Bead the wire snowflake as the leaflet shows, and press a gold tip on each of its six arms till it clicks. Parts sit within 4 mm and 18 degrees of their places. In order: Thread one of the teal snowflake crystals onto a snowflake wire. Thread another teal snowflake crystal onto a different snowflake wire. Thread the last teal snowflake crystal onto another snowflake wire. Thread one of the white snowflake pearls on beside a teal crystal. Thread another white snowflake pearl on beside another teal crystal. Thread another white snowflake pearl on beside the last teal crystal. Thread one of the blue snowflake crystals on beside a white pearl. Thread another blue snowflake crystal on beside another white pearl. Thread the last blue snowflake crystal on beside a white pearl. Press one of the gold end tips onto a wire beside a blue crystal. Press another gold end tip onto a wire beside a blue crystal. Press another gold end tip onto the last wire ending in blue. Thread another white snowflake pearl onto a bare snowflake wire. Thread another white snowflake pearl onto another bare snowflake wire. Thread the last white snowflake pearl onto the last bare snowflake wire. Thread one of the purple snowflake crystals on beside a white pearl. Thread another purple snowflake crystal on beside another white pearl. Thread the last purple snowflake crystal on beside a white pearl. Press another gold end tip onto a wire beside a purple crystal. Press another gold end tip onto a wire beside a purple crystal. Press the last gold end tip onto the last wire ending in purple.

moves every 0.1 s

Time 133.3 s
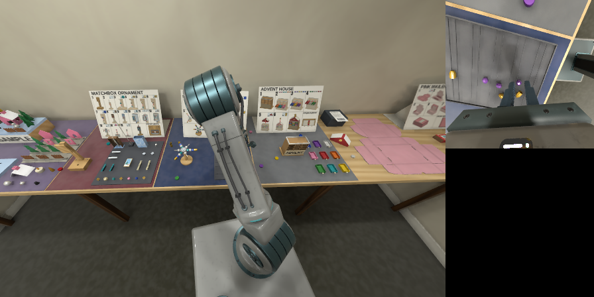C549 R517668368500600500536500407021e497539320

R500501500
R500502501
R499503501500501500500
R499505502
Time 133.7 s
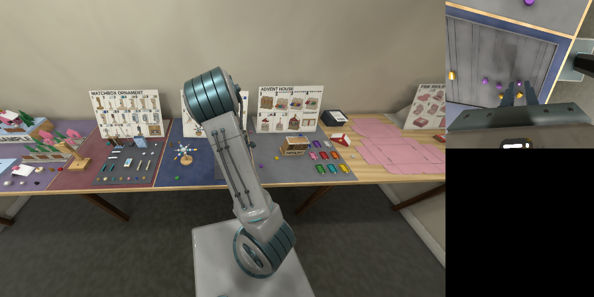C549 R517670368500600500535500406021e496539320

R499508501500501500500e494507507
R500512501e495508509
R500513500
R501510500
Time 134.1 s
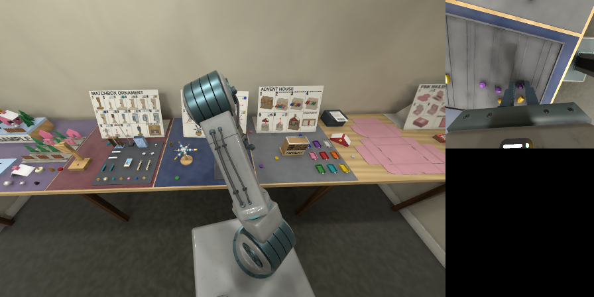C549 R517674368500600500534500406021e495542324

R501505499
hold
R500500500
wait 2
R500500500500500500490
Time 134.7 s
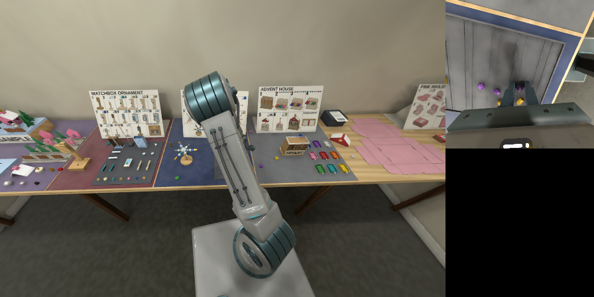C549 R517675368500600500534500406021e495543325

hold
hold
hold
R500495500
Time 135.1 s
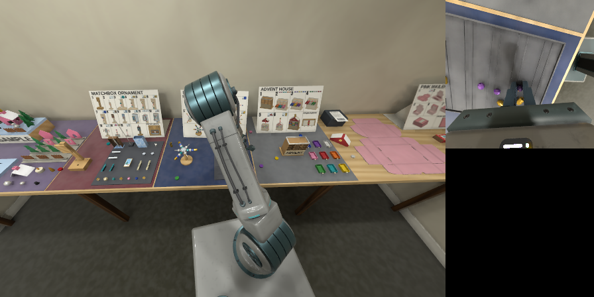C549 R517675368500600500534500406013e495543325

R500487500
R490478498500504500500
R475473496500511500500
R458473495500521500500
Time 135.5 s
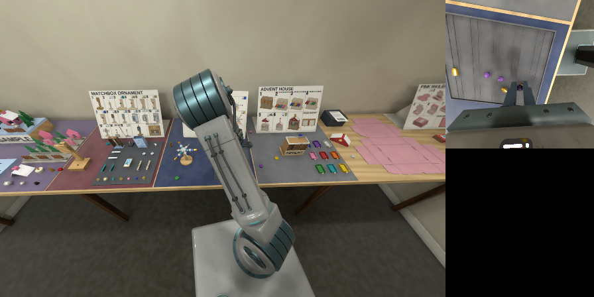C549 R510665367500600500524500403013e492539317

R445476494500531500497
R438481495500538500500
R435485496500541500500
R435488498499542500500
